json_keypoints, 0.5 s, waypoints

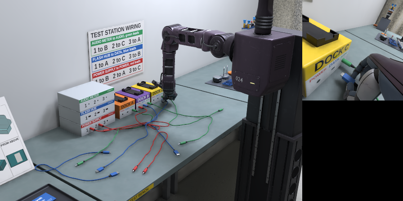R -25 -630 865, 6 -37 -93, -93 -35 8, 3, tips 15 26 90, 15 47 92, 5 37 55, -8 36 49, -18 35 44. Base. Camera 1267 839 1642, -59 -72 -37, -78 63 1
{"arm": {"points": [-32.3, -584.7, 975.5, -14.1, -625.6, 863.6, -36.0, -633.8, 865.5], "thumb": [14.6, 26.1, 90.4], "index": [15.4, 47.0, 91.7], "middle": [5.3, 37.2, 54.7], "ring": [-8.3, 35.8, 49.0], "little": [-18.5, 34.9, 44.0]}, "base": [0.0, 0.0, 0.000]}

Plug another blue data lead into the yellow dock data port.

{"arm": {"points": [-33.3, -587.2, 976.1, -16.5, -629.0, 864.4, -35.0, -636.3, 866.2], "thumb": [14.2, 31.6, 87.8], "index": [15.9, 42.9, 89.6], "middle": [5.3, 37.3, 54.9], "ring": [-8.3, 35.8, 49.1], "little": [-18.3, 34.9, 44.0]}, "base": [0.0, -0.1, 0.000]}
